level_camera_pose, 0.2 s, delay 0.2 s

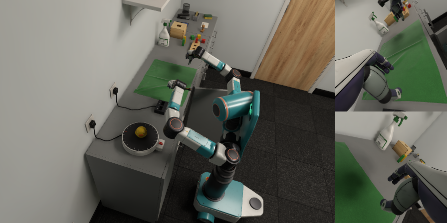R 275 1124 1629, -9 98 17, -16 -18 97, 50, tips 15 15 122, 23 79 123, 6 80 123, -9 31 78, -18 32 70. L 146 1123 1232, -8 98 18, 13 18 -97, 49, tips 15 -15 122, 21 -80 123, 4 -80 123, -12 -80 120, -28 -82 106. Camera 2086, 6 74 67, 100 -9 0
R569781657491598517484482597050t500500500i500500500m500500500r500500500l500500500 L537781558492598518513518403049t500500500i500500500m500500500r500500500l500500500

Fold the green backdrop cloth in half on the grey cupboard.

R581787654498600504508496600050m500499500r500500499l500500501 L549786555499600505492505400050r500499500
